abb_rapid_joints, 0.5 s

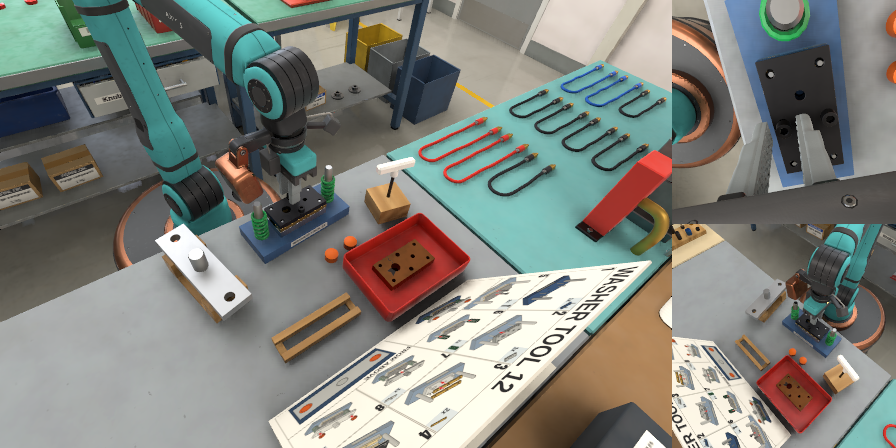R joints -19 -17 119 0 78 101, 452 135 78, 0 0 -100, 99 14 0, 22. Camera 892 -63 575, -51 37 -77, 52 85 6
MoveAbsJ [-19.0,-17.3,119.2,0.2,78.0,100.8], vmax, fine, tool0;
g_MoveTo 22.1;

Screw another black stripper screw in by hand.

MoveAbsJ [-18.9,-17.3,119.2,0.2,78.1,100.7], vmax, fine, tool0;
g_MoveTo 10.1;
